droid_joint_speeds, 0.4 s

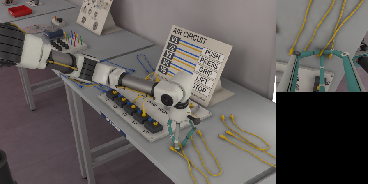R joints 57 0 97 94 129 91 -46, 422 -578 5, 11 8 -99, -63 78 -1, 13, tips 0 -14 199, 9 6 198, -12 7 199. Torso joints 519. Base. Camera -690 -1006 902, 77 41 -48, 43 -90 -7

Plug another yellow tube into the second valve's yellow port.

[0.00, 0.00, 0.00, 0.01, 0.00, 0.00, 0.00, 0.84, 0.000, 0.061, -0.028, -0.071, -0.045, -0.040, 0.056, -0.044, -0.031, 0.000, 0.000, 0.000, 0.000]
